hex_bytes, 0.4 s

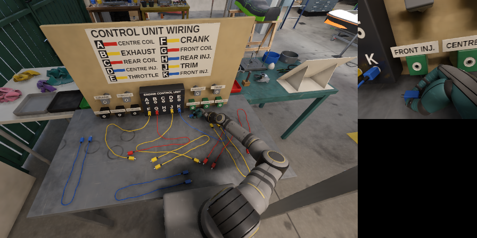R 84 689 627, -82 57 7, 9 0 100, 4, tips 13 27 104, 13 50 105, 6 37 58. Base. Head -8 49. Camera 706, 0 75 66, 100 0 0

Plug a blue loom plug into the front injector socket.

A3A6795686417FB941FFF80381C7F38017E67EC8018017DF800800800800800
